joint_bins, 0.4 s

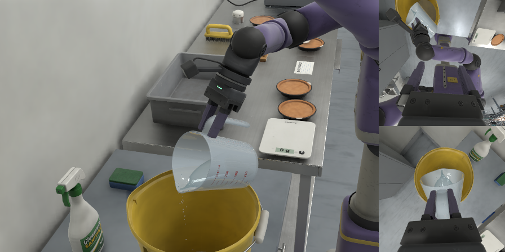R joints 68 -14 -71 76 45 -78 -149, 357 206 440, 35 42 -84, 77 -64 0, 22. L joints 133 22 -91 72 125 -115 58, 320 77 702, 0 0 -100, 0 -100 0, 68. Torso joints 735. Camera 139 945 942, 28 -79 -54, -95 -29 -6

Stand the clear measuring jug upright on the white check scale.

121 144 126 162 115 130 142 1 128 128 128 128 128 128 128 255 128
